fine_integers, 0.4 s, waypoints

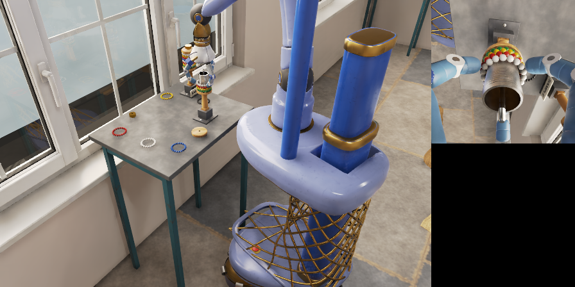R 391 126 964, 0 0 -100, 99 -16 0, 58, tips 0 -37 140, 32 18 139, -32 18 139. Base. Camera -609 891 1609, 62 -51 -60, -64 -76 -2
39100,12599,96374,-23963,-20297,-4,5771,0,-3701,13951,3168,1831,13879,-3206,1838,13924,0,0,0

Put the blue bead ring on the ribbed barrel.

39103,12608,96801,-23962,-20297,-3,5843,0,-3754,13957,3206,1865,13889,-3263,1896,13941,27,33,0
